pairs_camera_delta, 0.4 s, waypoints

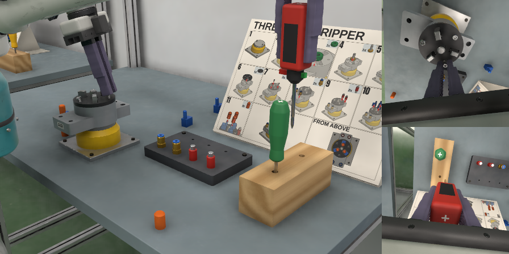R 179 -126 730, 3 93 36, -70 -24 67, 42. L -188 -87 976, 27 92 28, 29 -36 89, 10. Base. Camera 414, -3 -93 -37

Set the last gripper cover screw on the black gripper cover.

R: position x=+0 y=-1 z=+0 grip=-10 | L: position x=+0 y=+3 z=+1 grip=-10 | base forward=+0 left=+0 turn_left=+0.0
